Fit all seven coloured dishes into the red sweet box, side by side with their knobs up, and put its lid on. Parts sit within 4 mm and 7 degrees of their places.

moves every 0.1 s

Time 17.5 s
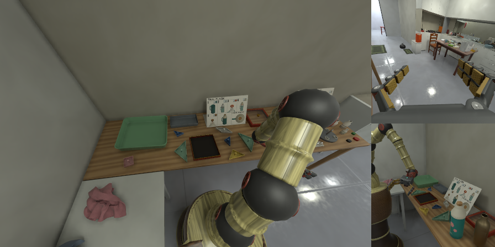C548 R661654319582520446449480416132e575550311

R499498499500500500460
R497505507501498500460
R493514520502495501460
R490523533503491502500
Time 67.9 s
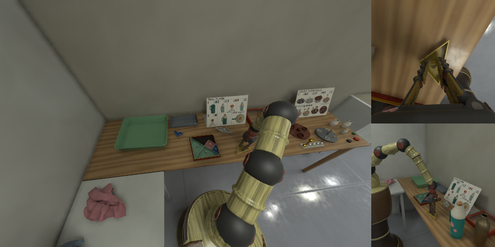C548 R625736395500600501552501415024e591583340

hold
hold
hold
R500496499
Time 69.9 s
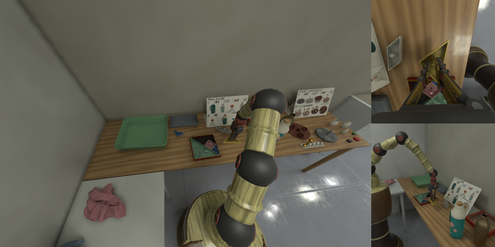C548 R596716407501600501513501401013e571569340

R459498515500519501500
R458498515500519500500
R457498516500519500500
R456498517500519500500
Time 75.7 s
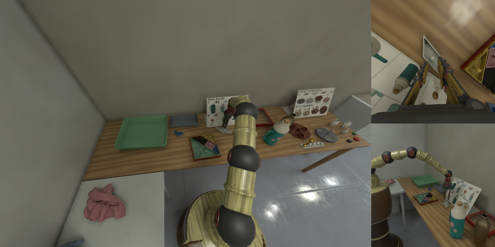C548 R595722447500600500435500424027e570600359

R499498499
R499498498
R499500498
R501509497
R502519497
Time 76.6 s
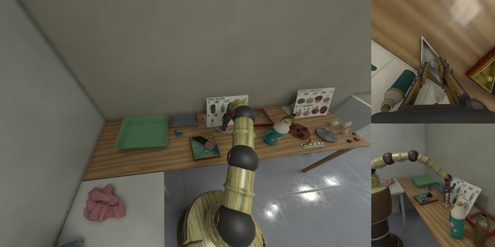C548 R595734447500600501435501424027e571607360

R499503498
hold
hold
R500498499500500500473
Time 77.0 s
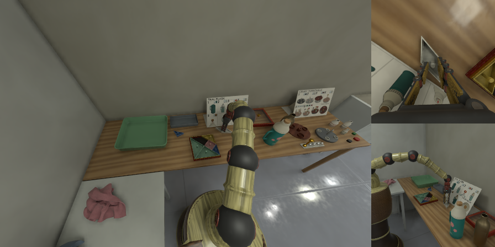C548 R596735447500600501435501424027e571607361

hold
hold
hold
hold
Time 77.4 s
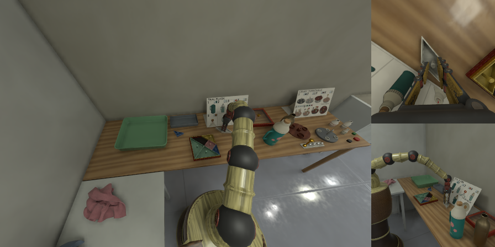C548 R596735447500600501435501424021e571608361

hold
hold
hold
R499496499
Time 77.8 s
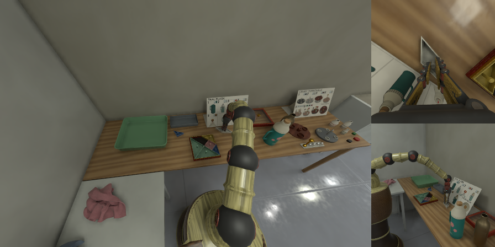C548 R596735447500600501435501424013e571608361

R499487499
R499477499
R499471498
R499473498
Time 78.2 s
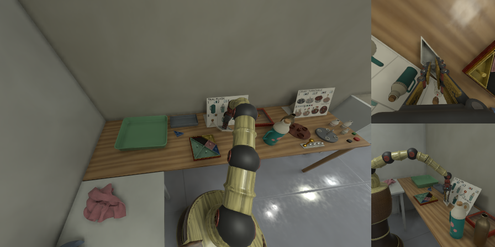C548 R596726447500600501435501424013e571602359

R499482499
hold
hold
hold
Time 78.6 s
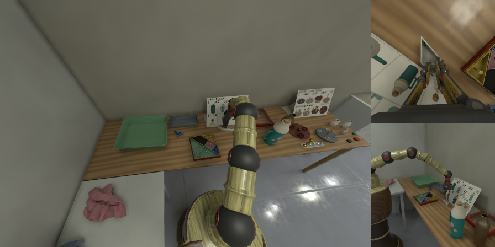C548 R595724447500600501435501424013e570600359

hold
R500496498
hold
R499497498
hold
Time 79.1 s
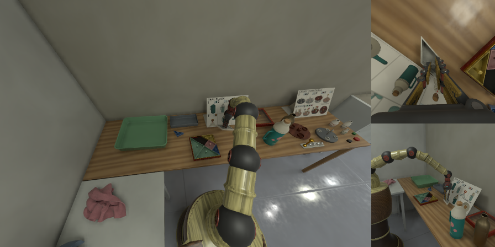C548 R596723447500600501435501424013e570600358

hold
hold
R487488493500499500500
R473479487500498500500
R461476483500497500500
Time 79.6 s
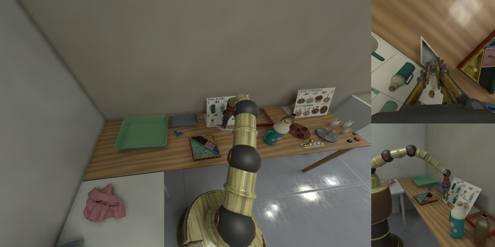C548 R590720444500600501436501423013e566593356

R454483479500496500500
R451491478500495500500
R451496478499496500500
R451498478499496501500
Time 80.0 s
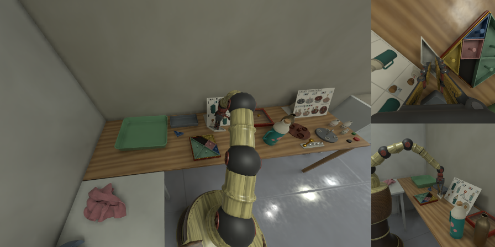C548 R570716436501600502441502419013e556581352

R451498478499495501500
R450497478499495500500
R450497478500496500500
R451499478500496501500
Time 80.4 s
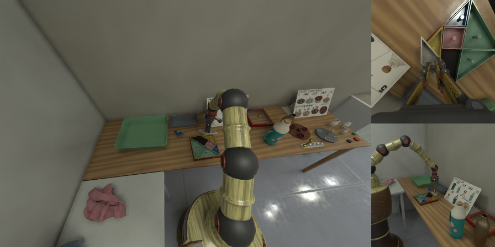C548 R548715427501600502447502415013e545574348

R455503479500496501500
R466509485
R479514490499499500500
R491513495499499501500
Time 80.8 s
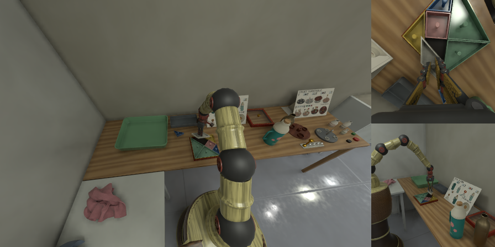C548 R533720421501600501450501413013e537574348

R498508499
R501502499
hold
hold
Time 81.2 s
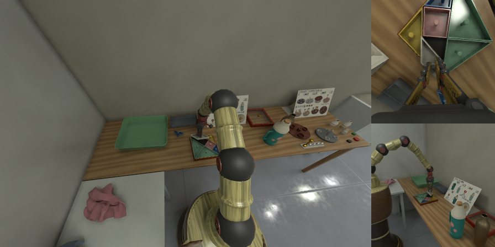C548 R532723420500600501450501413013e537575348

R500498499
hold
hold
R501499500
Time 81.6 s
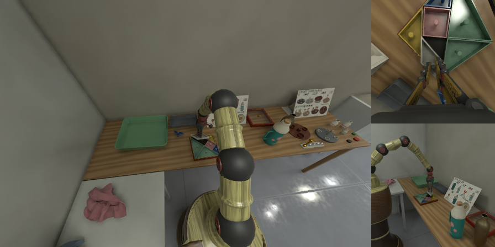C548 R532723420500600501450501413013e537575348

hold
R501499499
hold
hold
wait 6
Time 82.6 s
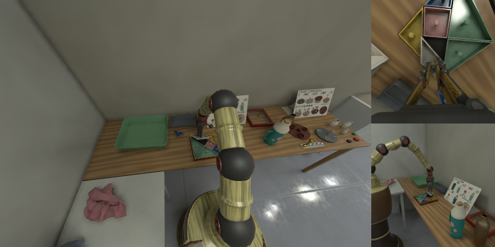C548 R532723420500600501450501413013e537576348

R500501499
R500505498
R500507498
R500507499
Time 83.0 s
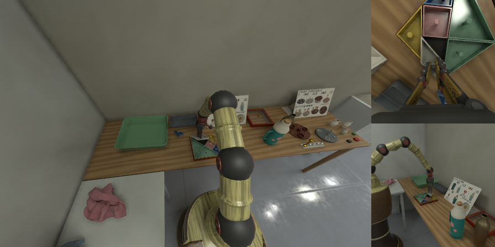C548 R532726420500600501450501413013e537577349

R500508499
R500510499
R500510499
R500509500
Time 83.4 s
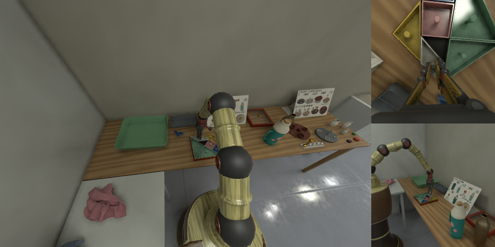C548 R532731420500600501450500413013e537581351

R500507500
R500504500
hold
hold
R500499499500500500515
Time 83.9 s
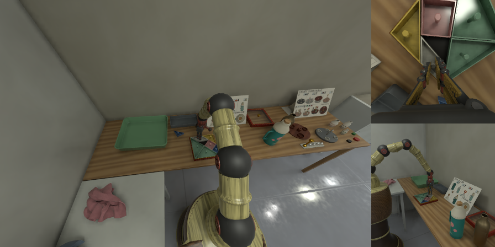C548 R532733421500600501450501413013e536583352

hold
hold
hold
hold
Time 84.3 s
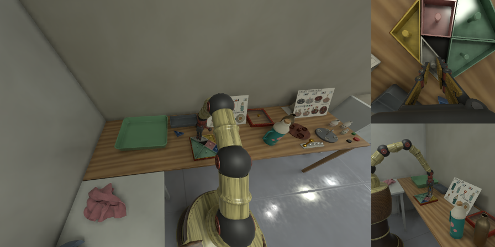C548 R532733421500600501450501413024e536583352

hold
R500496499
R497483500501499500500
R491469501501498500500
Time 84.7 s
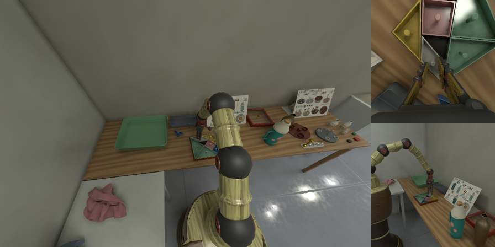C548 R531729421500600502451501413028e536581351

R475469506500497500500
R459480510499495500500
R450491514499493499500
R448495515500493500500
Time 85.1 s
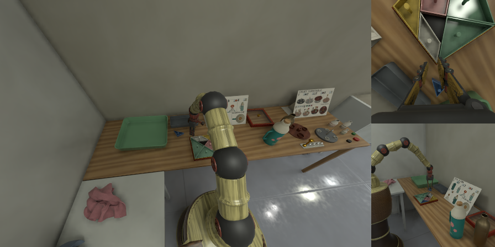C548 R513722426501600501459501409028e528579350

R449497513500493500500
R450496513501493501500
R451495513501493501500
R453496512500494501500
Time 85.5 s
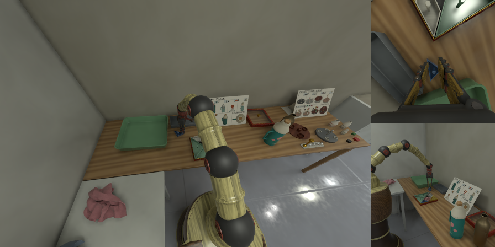C548 R491720432501600501468501405028e516585351

R462497510500495501500
R473498508
R487502504501499501500
R497505500
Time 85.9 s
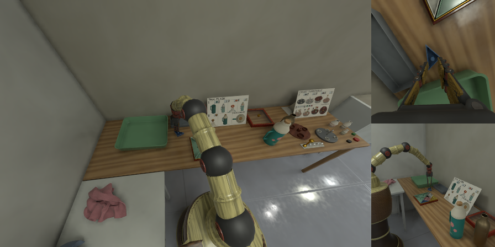C548 R481721435500600501472501404028e510590352

hold
hold
hold
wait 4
R502498499
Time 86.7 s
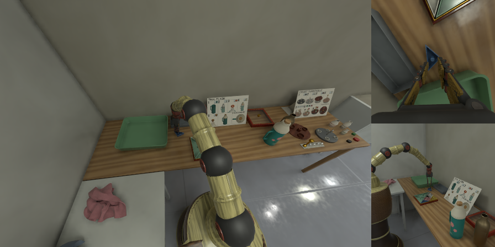C548 R481722435500600501472501404028e510591353

hold
R502498499
hold
hold
R502509500
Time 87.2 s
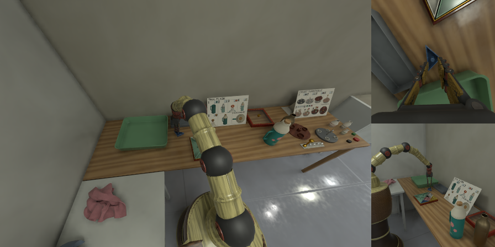C548 R481722435500600501472501404028e510591353

R502520501
R502524501
R501518501
R502513499
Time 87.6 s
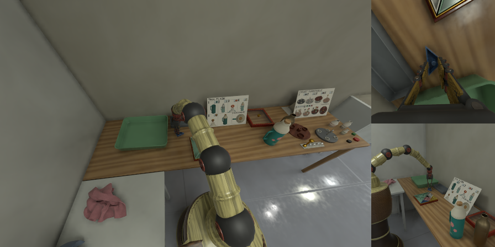C548 R482732436500600501472501404028e509598355

R502509498
R501504498
hold
hold
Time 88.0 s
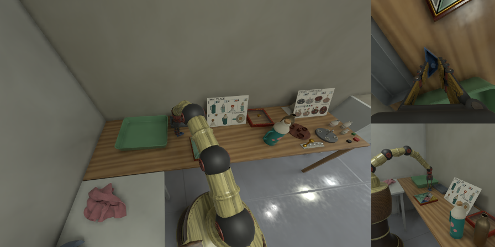C548 R482734436500600501472501404028e509600356

R501498500500500500472
hold
hold
hold
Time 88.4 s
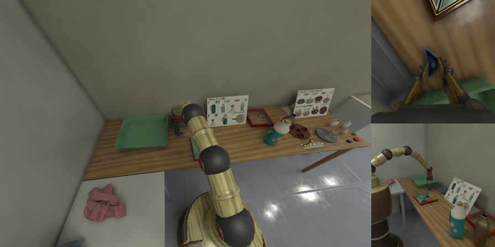C548 R482735436500600501472501404026e509600356

hold
hold
hold
hold
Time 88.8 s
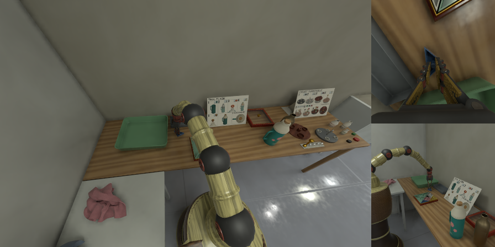C548 R482735436500600501472501404013e509600356

R501497499
R501488499
R501477499
R501471499
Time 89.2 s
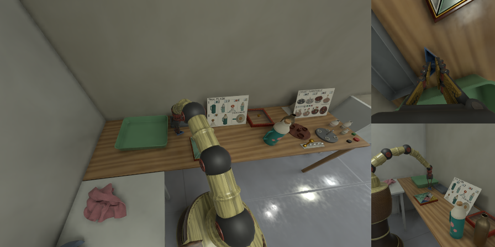C548 R482729436500600502472502404013e510596354

R502473498
R501483499
hold
hold
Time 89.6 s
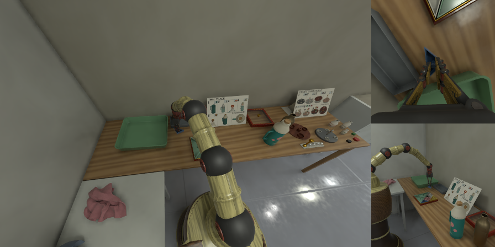C548 R482723436500600501472501404013e510592353

hold
R513488494500499500500
R526479487500496500500
R537477483500494501500
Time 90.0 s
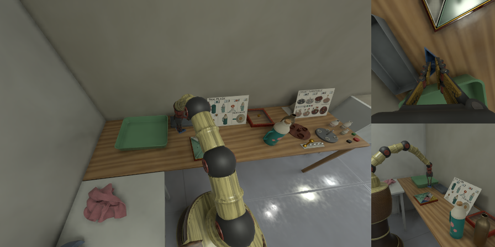C548 R489718432500600502476502403013e513586351

R544482480499492500500
R546490479499491500500
R547496479499490499500
R548499479500490499500
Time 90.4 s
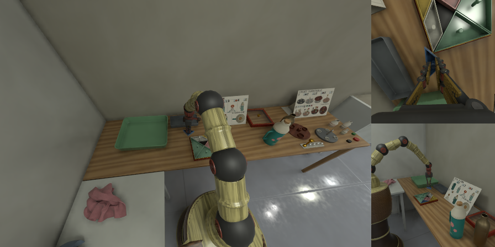C548 R508715424500600501490501401013e523576347

R548498478500490499500
R548498477500490500500
R547498478500490500500
R546500479499491499500
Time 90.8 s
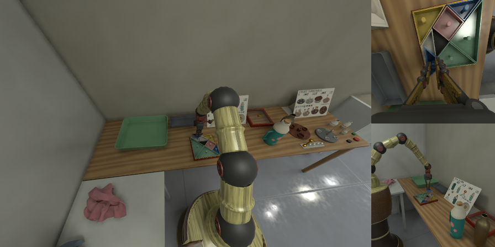C548 R529715415499600502505502400013e534569343

R542504480499492499500
R532509485500494499500
R520513490500496499500
R509512496
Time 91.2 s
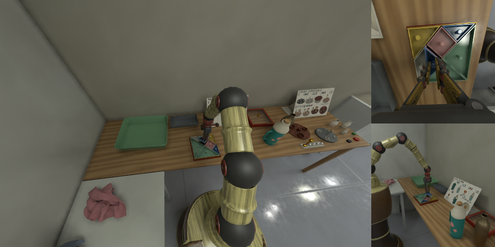C548 R541720410500600501513501401013e541569342

R502508498
R499503499
hold
hold
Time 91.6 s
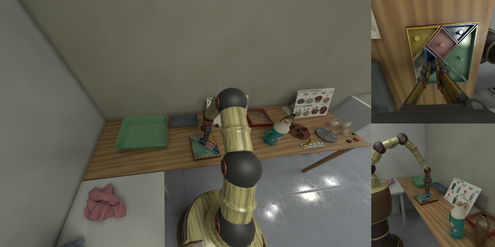C548 R541722409500600501513501401013e542570343

hold
hold
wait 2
R499498499
hold
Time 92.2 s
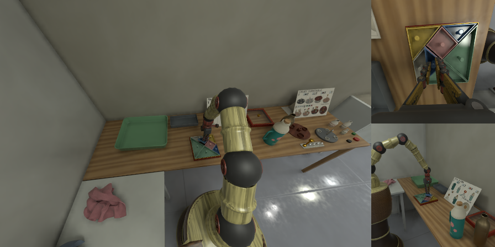C548 R541722409500600501513501401013e542570343

hold
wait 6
R499502498
R498505498
R499507498
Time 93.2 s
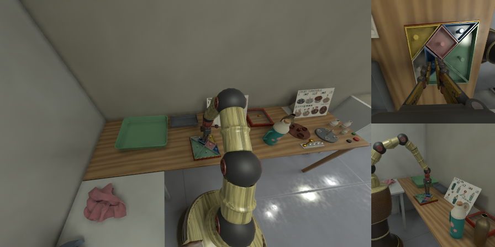C548 R541724409500600501513501401013e541571344

R500507499
R500509499
R500511499
R500511498
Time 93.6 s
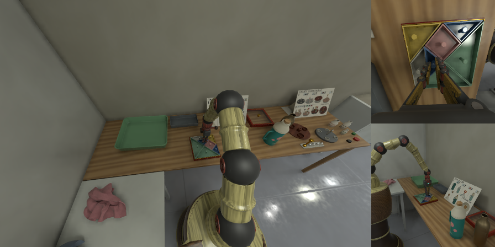C548 R541730409500600501513501401013e541575346

R500510499
R500506500
R500504499
hold
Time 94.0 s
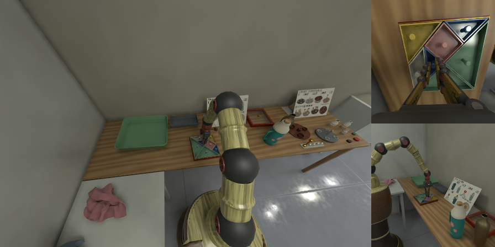C548 R541733409500600501513501401013e541577347

hold
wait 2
R500499499500500500515
hold
hold
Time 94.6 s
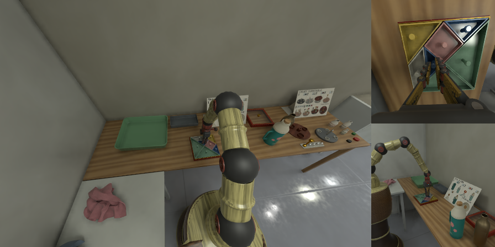C548 R541733409500600501513501401013e541577348

hold
hold
hold
hold
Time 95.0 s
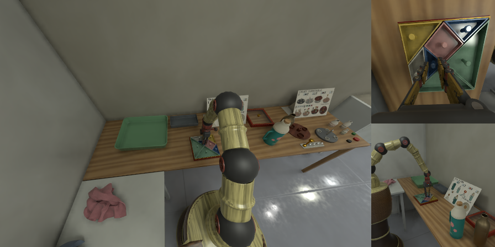C548 R541733409500600501513501401028e541578348

hold
R500491499
R500478499
R500471499500500500522
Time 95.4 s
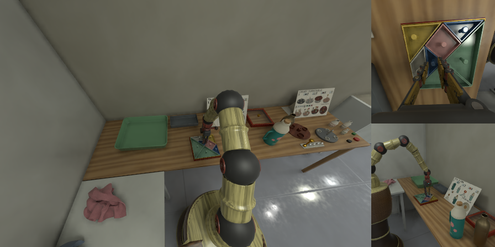C548 R541727409500600501513501401028e541575345

R500473499
R500483499
hold
R500499499
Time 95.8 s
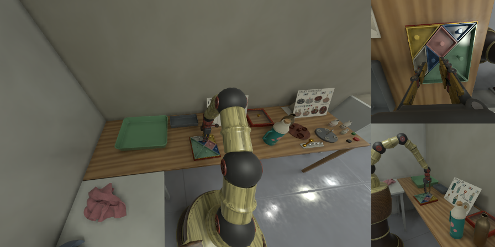C548 R541722409500600501513501401041e541570343

hold
hold
hold
hold
hold
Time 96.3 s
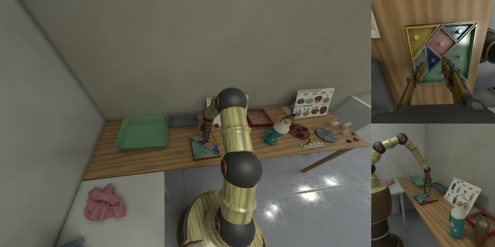C548 R541722409500600501513501401050e541570343

hold
B499495500
B497485500
B496475500
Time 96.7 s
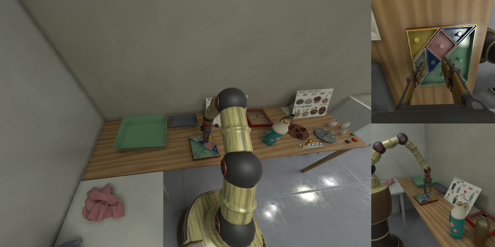C548 R542722409501600501513501401050e542570343

B494466500
B493457500
B492451500
R501498500 B490446500
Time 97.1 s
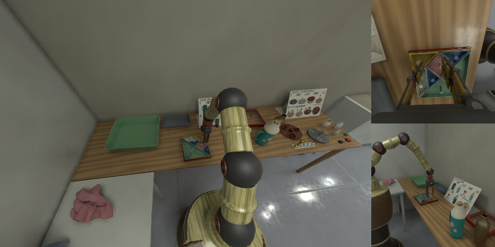C548 R541722409500600501513501401050e539570342

B490442500
B490441500
B490442500
B490445500
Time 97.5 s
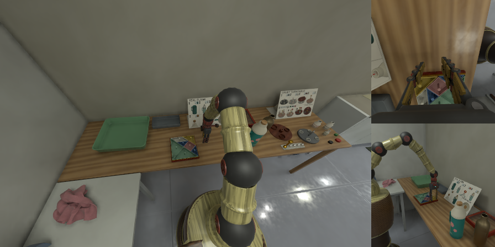C548 R541722409500600501513501401050e538570342

B491450500
B492457500
B494464500
B496473500
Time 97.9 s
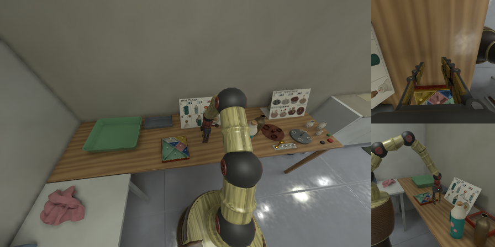C548 R540722409500600501513501401050e538570343

B497484500
hold
hold
hold
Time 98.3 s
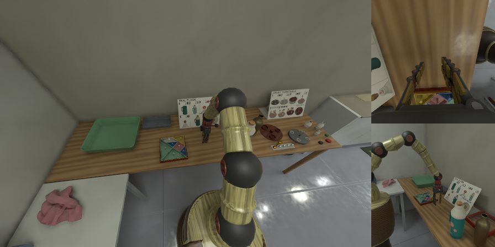C548 R540722409500600501513501401050e541570343

hold
hold
hold
hold
